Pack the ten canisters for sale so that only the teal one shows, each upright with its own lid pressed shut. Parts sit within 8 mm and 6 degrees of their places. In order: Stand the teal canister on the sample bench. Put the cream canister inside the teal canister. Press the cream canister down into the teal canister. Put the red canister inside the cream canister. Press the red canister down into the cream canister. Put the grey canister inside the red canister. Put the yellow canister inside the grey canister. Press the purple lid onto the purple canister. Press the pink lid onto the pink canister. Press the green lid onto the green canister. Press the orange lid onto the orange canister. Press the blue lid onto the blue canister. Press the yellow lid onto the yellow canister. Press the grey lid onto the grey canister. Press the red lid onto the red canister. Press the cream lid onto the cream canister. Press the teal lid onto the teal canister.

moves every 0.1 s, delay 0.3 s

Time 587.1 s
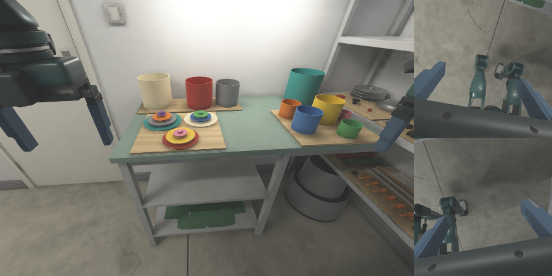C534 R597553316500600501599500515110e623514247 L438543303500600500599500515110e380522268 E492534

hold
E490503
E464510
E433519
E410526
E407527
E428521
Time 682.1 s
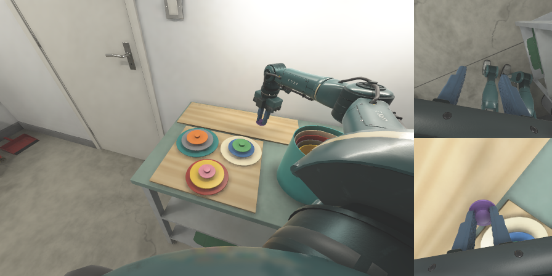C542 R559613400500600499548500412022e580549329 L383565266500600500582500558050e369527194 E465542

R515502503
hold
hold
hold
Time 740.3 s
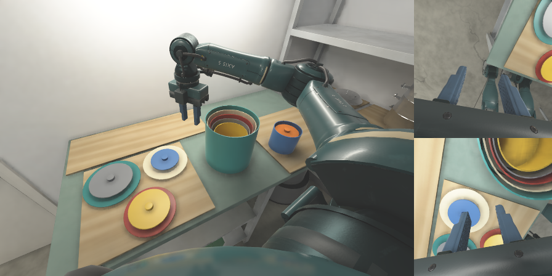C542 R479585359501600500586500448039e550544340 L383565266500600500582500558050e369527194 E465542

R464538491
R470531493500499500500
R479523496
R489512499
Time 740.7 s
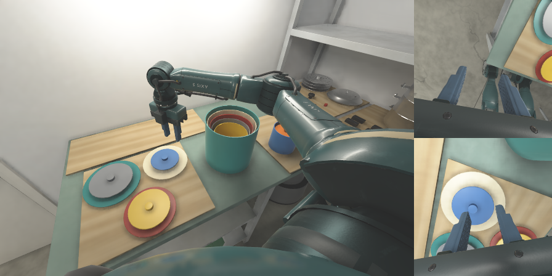C542 R463601356501600500587499450039e536550340 L383564266500600500582500558050e369527194 E465542

hold
hold
hold
R500511500
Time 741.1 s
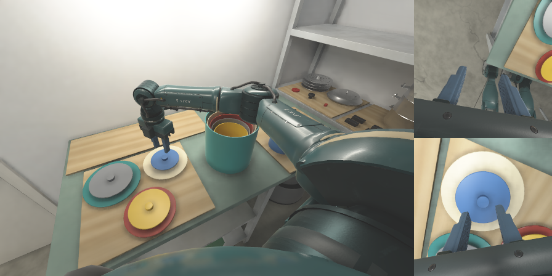C542 R453611354501600500587499451039e526555338 L383565266500600500582500558050e369527194 E465542

R501521500
R501526500
R501523501
R501518500
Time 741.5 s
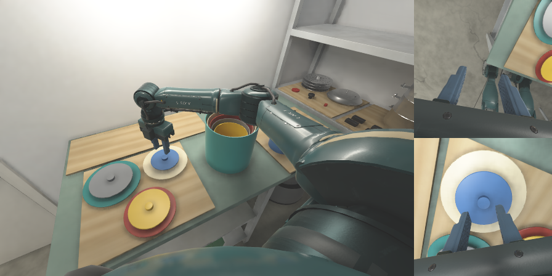C542 R453614354501600500587499451039e526555338 L383565266500600500582500558050e369527195 E465542

R500512500
R500506500
R500502501
hold
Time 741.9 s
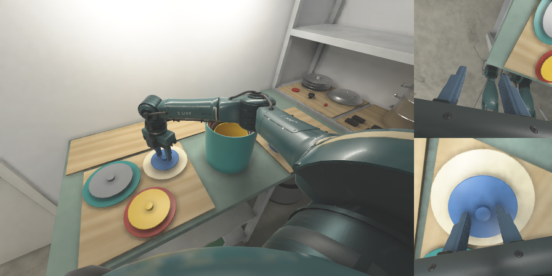C542 R454623354501600500587499451039e526560337 L383565266500600500582500558050e369527194 E465542

R500500500500500501461
hold
R500499500
hold
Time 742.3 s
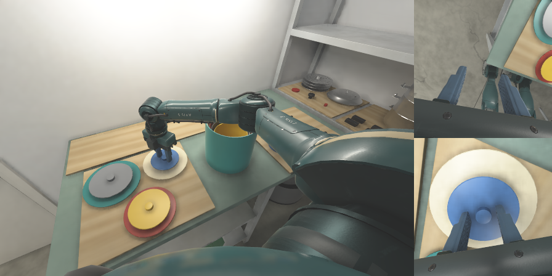C542 R454624354501600500587499451039e526560337 L383565266500600500582500558050e369527194 E465542

hold
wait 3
R502485501
R505469501
R513456503
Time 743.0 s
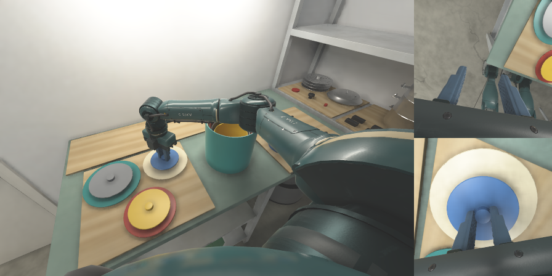C542 R453624354500600500587500451022e526560337 L383565266500600500582500558050e369527194 E465542

R522453504
R526451506500501499500
R525451506
R525451506499502500500
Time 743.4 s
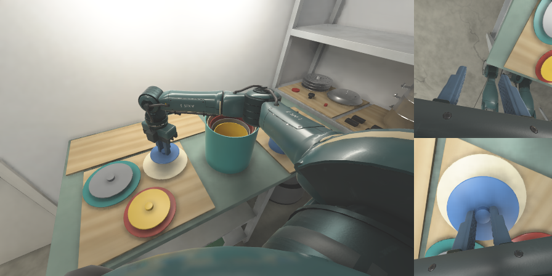C542 R456613355500600500587500451022e530555339 L383565266500600500582500558050e369527194 E465542

R528453506
R535459507
R541467509500501499500
R547478511500502499500
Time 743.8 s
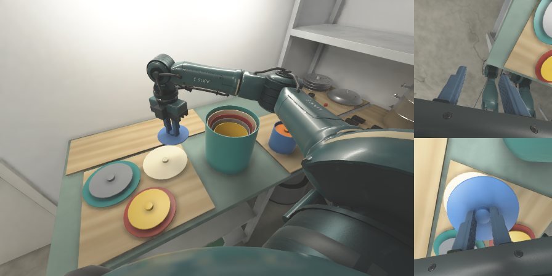C542 R467592357500600500586500449022e540547340 L383565266500600500582500558050e369527194 E465542

R550487513
R552495513500502500500
R554499512500502500500
R554501512500502500500
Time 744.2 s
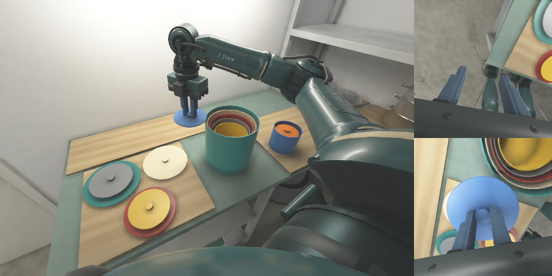C542 R483578361500600500585500448022e553541339 L383565266500600500582500558050e369527194 E465542

R554500514
R554500514499502499500
R554501512500502499500
R553501512500502500500
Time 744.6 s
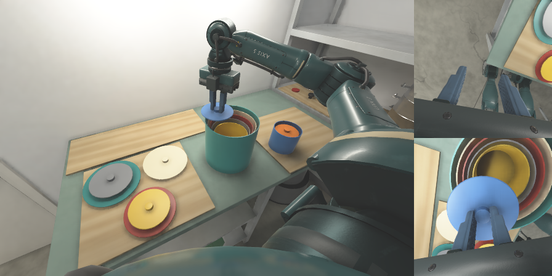C542 R506577366500600500584500445022e571541334 L383565266500600500582500558050e369527194 E465542

R551500512500502500500
R551502513500502500500
R552505513500502499500
R550512514500502499500
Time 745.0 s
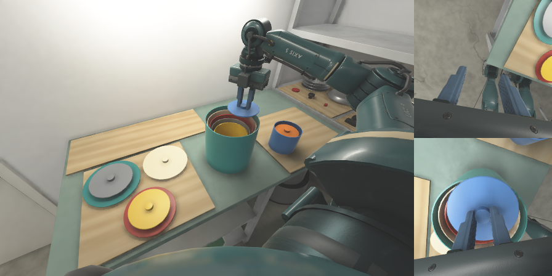C542 R529577372500600500582500443022e585541326 L383565266500600500582500558050e369527194 E465542

R547519514
R541530512500501500500
R535536509501502500500
R527533507
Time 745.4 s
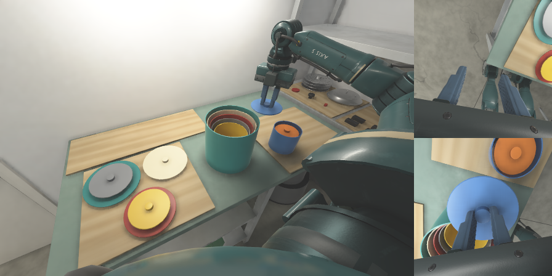C542 R550579378500600499581500441022e593540319 L383564266500600500582500558050e369527194 E465542

R520524505
R511513503
hold
hold
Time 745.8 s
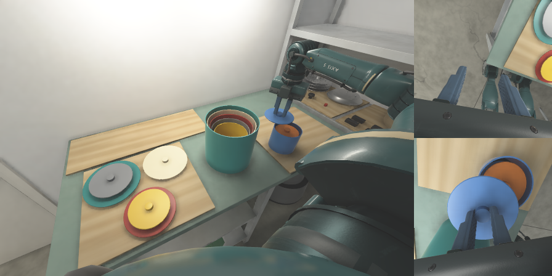C542 R565593382500600500580500439022e598541314 L383564266500600500582500558050e369527194 E465542

hold
hold
R510501494
R520502488
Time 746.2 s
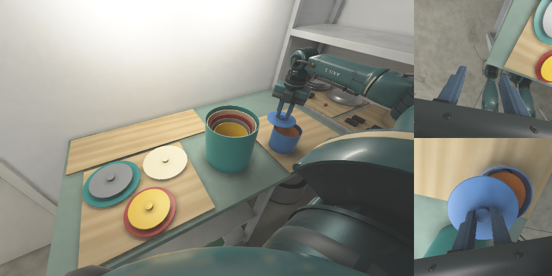C542 R568596383500600500580500439022e598541314 L383565266500600500582500558050e369527194 E465542

R521506487
R514510490
R507514494499500500500
R501516497
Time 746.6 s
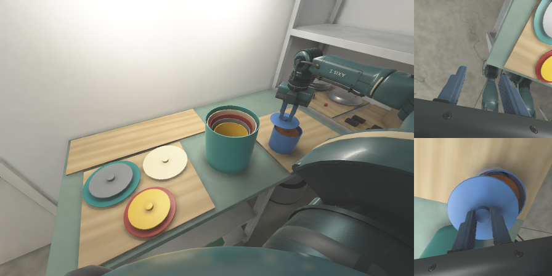C542 R572596380500600500579500439022e601540311 L383565266500600500582500558050e369527194 E465542

R499514500
R500510500
R501508500
R501511500
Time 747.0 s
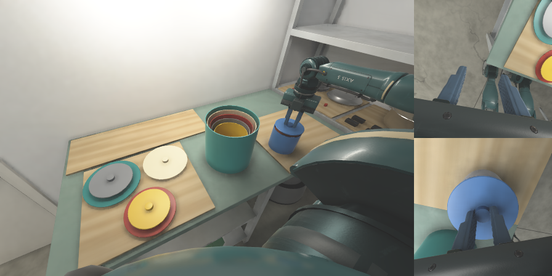C542 R576602378500600500580500439022e603539308 L383565266500600500582500558050e369527194 E465542

hold
hold
hold
R500492499
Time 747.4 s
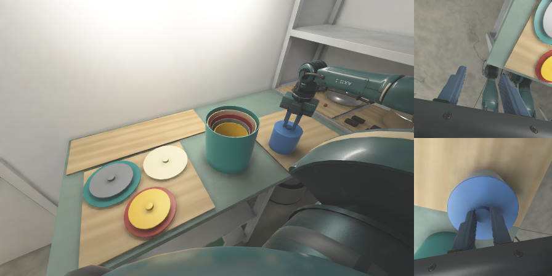C542 R576604378500600500579500439022e603539309 L384565266500600500582500558050e369527195 E465542

R497473498
R489455497
R481448494
R479449495
R479450497
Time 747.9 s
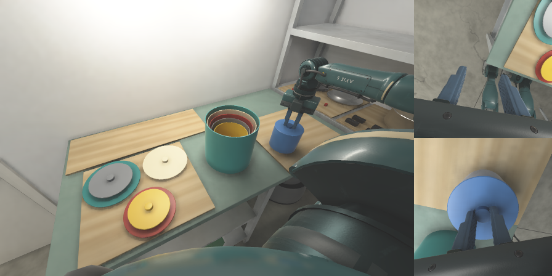C542 R575600377500600499580499440022e602538307 L383564266500600500582500558050e369527194 E465542

R478449497
R477450495501501500500
R481462496
R486477498
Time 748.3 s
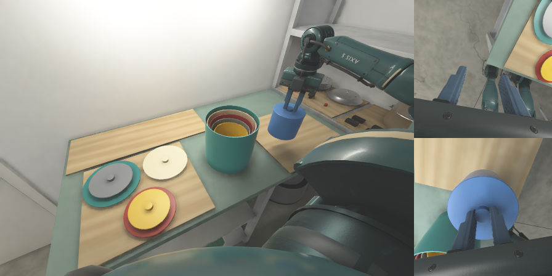C542 R567579375500600499580499439022e601538310 L383564266500600500582500558050e369527194 E465542

R488485499e494496507 Le501500500
R488486499e494493505
R488485498e495489504 Le501499500
R486485497e494487504
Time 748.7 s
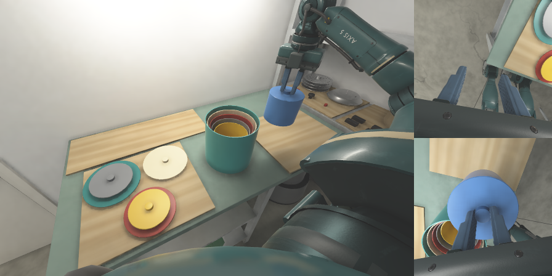C542 R560563374501600500579500439022e596539316 L383564266500600500582500558050e369527194 E465542

R474481494e490484508
R460479490500501501500e486482511
R450486488e482484514
R447494489500501500500e480488515
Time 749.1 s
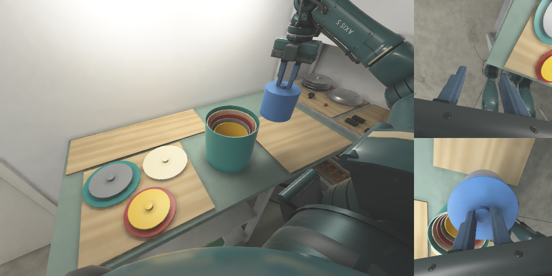C542 R554558373501600500579500439022e594535318 L383565266500600500582500558050e369527194 E465542

R447499489e477489516
R449500489e476489515
R457499491e479490512
R469499494500501500500
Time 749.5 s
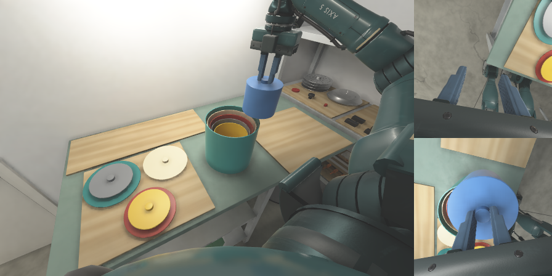C542 R535553368500600500578500438022e587529323 L383565266500600500582500558050e369527194 E465542

R484499497
hold
hold
hold
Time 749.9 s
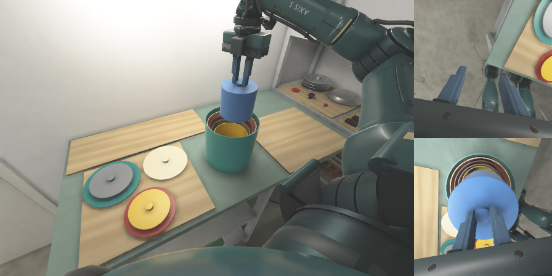C542 R517553365501600500578499437022e578525329 L383565266500600500582500558050e369527194 E465542

hold
R499511500
R498525500
R499535500
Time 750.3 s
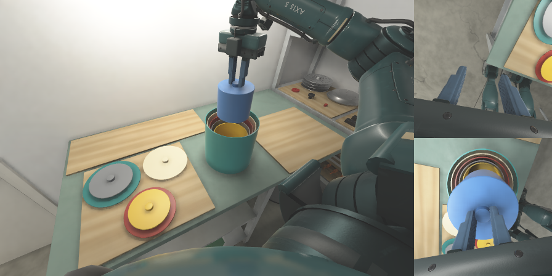C542 R516553364500600500577500437022e577525329 L383565266500600500582500558050e369527194 E465542

R500536500
R500537499
R500537499
R500537500
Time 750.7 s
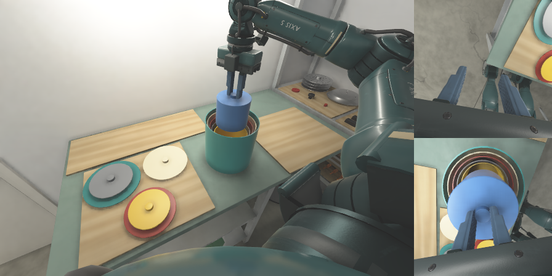C542 R516565365500600500577500437022e579528329 L383565266500600500582500558050e369527194 E465542

R500537501
R500537501
R501536500e502506499
R502534500e502505499
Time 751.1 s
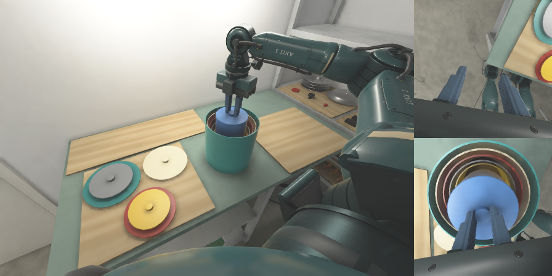C542 R515581365500600500577500437022e581533328 L383565266500600500582500558050e369527194 E465542

R502530499e501507500
R502523499e500504500
R501514499
R500505500
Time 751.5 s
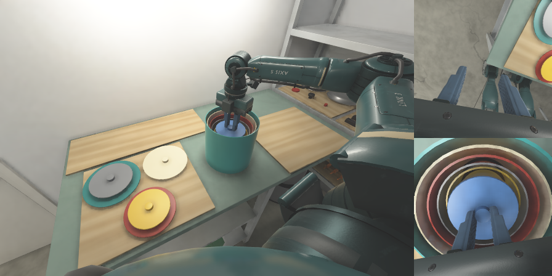C542 R516597365500600500577500437022e581536328 L383565266500600500582500558050e369527194 E465542

R500502500500500500515
R500500500500500500505
R500499500
hold
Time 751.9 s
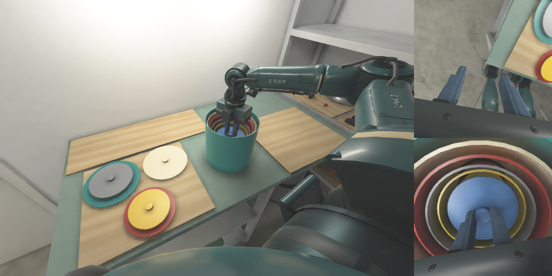C542 R516602365500600500577500437022e581537328 L383565266500600500582500558050e369527194 E465542

hold
hold
R500484500
R499468500
R499455501
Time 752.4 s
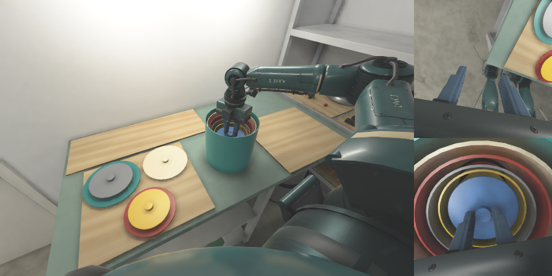C542 R516602365500600500577500437027e581537328 L383565266500600500582500558050e369527194 E465542

R498453500
R492462494500498500500
R484476485500495500500
R473489473500491500500
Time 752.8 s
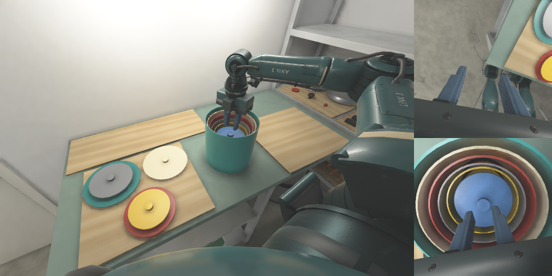C542 R516591365500600500577500437027e582535328 L383565266500600500582500558050e369527194 E465542

R463497465500488500512e481492510
R458503460500487499500e477492512
R458506460500486500500e471493513
R458512462499487500500
